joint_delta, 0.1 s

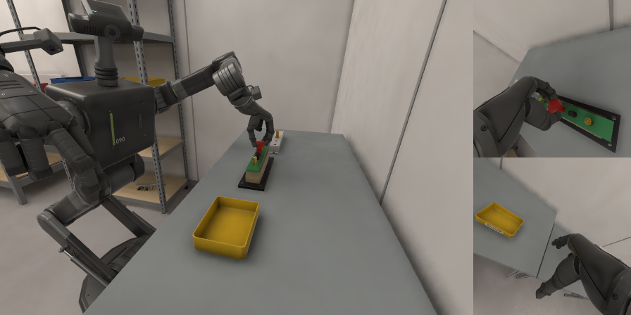R joints 22 109 15 113 102 -74 27, 424 -402 207, 0 0 -100, 100 0 0, 96, tips 15 -12 123, 23 106 124, 6 106 125, -10 40 66, -21 39 60. L joints 126 18 -104 91 83 -104 120, 549 103 110, 0 0 -100, -60 -80 0, 26, tips 17 -26 124, 26 -66 125, 5 -67 125, -10 -43 56, -22 -42 51. Torso joints 175. Base. Camera 726 -554 351, -33 85 -40, 93 36 0

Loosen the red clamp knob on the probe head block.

R499501500501500501501500t500500500i500500500m500500500r500500501l500500500 L525411416357651442688485t504457480i495523490m500522490r500500500l500500500 B500500500
